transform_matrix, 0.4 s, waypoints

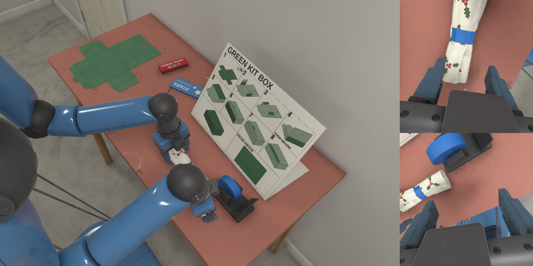R 385 -208 152, 31 10 -95, -30 -93 -20, 92. L 427 -10 89, 9 -3 -100, -100 -2 -9, 61. Camera 164 -470 919, 36 46 -81, 79 -61 0
right matrix: 0.903 -0.298 0.311 0.385 -0.343 -0.934 0.102 -0.208 0.260 -0.199 -0.945 0.152; gripper: 0.092
left matrix: 0.021 -0.996 0.089 0.427 -0.999 -0.024 -0.029 -0.010 0.031 -0.088 -0.996 0.089; gripper: 0.061

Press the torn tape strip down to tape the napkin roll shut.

right matrix: 0.903 -0.298 0.310 0.385 -0.343 -0.934 0.102 -0.209 0.260 -0.198 -0.945 0.152
left matrix: 0.011 -0.993 0.121 0.424 -0.998 -0.018 -0.058 0.030 0.060 -0.120 -0.991 0.115; gripper: 0.082
